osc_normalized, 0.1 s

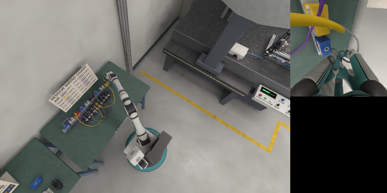R 822 -340 969, 63 -21 -75, 38 -75 54, 22, tips 0 23 109, 10 -2 145, -16 -18 82, -5 8 144, -23 -7 146. Base. Camera -33 178 2529, 21 -33 -92, -80 -59 3

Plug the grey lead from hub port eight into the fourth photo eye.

[-0.022, 0.003, -0.006, -0.004, -0.025, 0.000, 0.77, 0.000, 0.000, 0.000, 0.000, 0.000, 0.000, 0.000, 0.000, 0.000, 0.000, 0.000, 0.000, 0.000, 0.000, 0.000, 0.000, 0.000, 0.000]
